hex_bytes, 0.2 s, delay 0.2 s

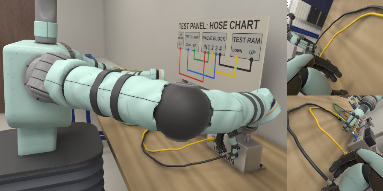R 248 355 623, 9 100 3, -34 0 94, 28, tips 12 19 105, 20 60 105, 5 59 105. L 127 362 846, 30 95 11, -35 0 94, 25, tips 13 -21 104, 20 -58 105, 6 -58 105. Base. Camera 411, 0 27 96, 100 0 0

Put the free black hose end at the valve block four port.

92A7F86F07FC81C945ABA8008008008008008008008008007F280F78C7E884E734AD7800800800800800800800800800800800800
